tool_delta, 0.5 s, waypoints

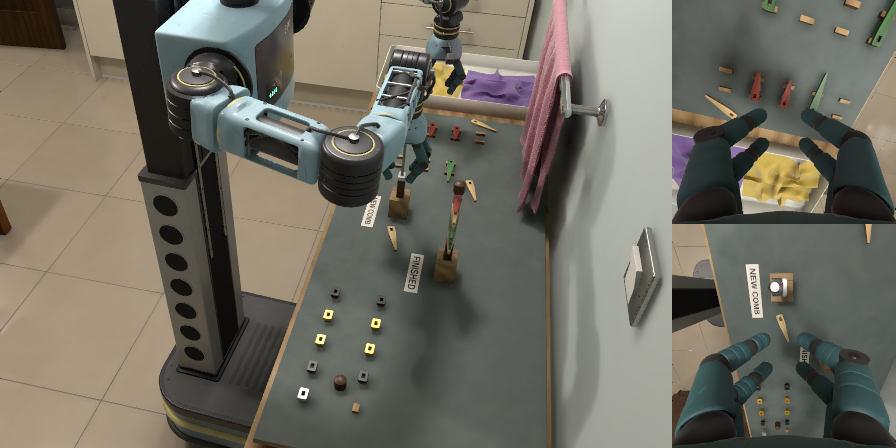R 141 798 1074, 1 100 0, 97 -1 -23, 27, tips 19 -22 131, 19 21 131, -19 21 131, -19 -21 131. L 267 830 1467, 0 100 0, -100 0 -2, 35, tips 19 25 131, 19 -25 131, -19 -25 131, -19 25 131. Base. Camera 976, 1 66 75, 100 -2 0

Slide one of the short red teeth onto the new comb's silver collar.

R382504535500499500501t500499500i500500500m500500499r500500500 L509503511500499429497t500499500i500501500m500501501r500499501 B500500500
